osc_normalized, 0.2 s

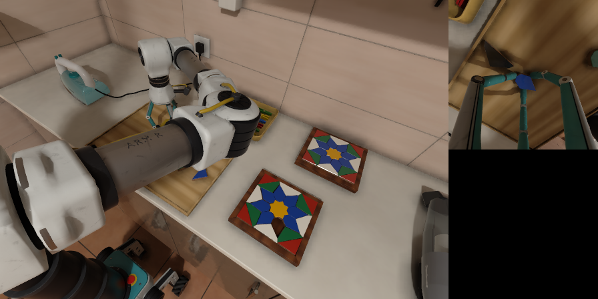R 532 29 20, -1 0 -100, -98 -21 1, 36, tips 0 -24 200, 21 12 200, -21 13 200. Base. Camera 144 -430 598, 56 31 -76, 54 -84 5

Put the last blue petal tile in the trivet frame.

[-0.002, 0.003, 0.009, 0.000, 0.000, 0.000, 0.77, 0.000, 0.008, -0.010, -0.023, -0.015, -0.015, 0.025, -0.016, -0.015, 0.000, 0.000, 0.000]
